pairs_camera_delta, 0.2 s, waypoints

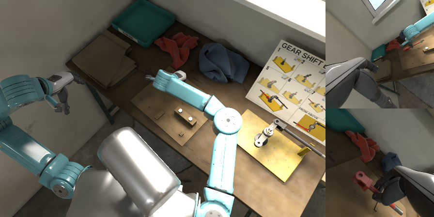R 71 -98 1107, 7 45 89, 63 -71 31, 9, tips 15 34 124, 24 57 126, 7 58 125. L -297 -42 792, 6 45 89, -24 87 -43, 96, tips 15 12 123, 21 -106 124, 4 -106 125. Base. Camera 1830, -5 -45 -89

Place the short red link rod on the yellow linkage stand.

R: position x=+16 y=+6 z=-19 rotation rx=-1.4 ry=-4.5 rz=-10.2 grip=-9 thumb thumb_x=+2 thumb_y=+18 thumb_z=-7 index index_x=-2 index_y=-11 index_z=-4 middle middle_x=-1 middle_y=-8 middle_z=-4 | L: position x=+0 y=+0 z=+0 | base forward=+0 left=+0 turn_left=+0.0
